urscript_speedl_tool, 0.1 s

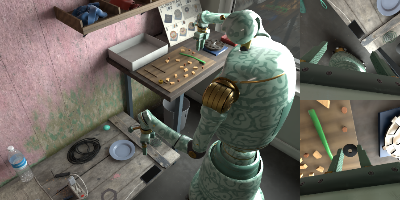R 334 854 1515, 0 100 -1, 72 1 69, 35. L -23 1116 896, 0 100 0, 16 0 99, 110. Base. Camera 1746, 0 66 75, 100 0 0

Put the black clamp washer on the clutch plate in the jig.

speedl(in_tool([-0.016, 0.284, -0.030, 0.00, 0.00, 0.00]), a=5) # right
rq_move(195) # right
speedl(in_tool([0.000, 0.000, 0.000, 0.00, 0.00, 0.00]), a=5) # left
rq_move(0) # left
set_base([0.000, 0.000, 0.00])
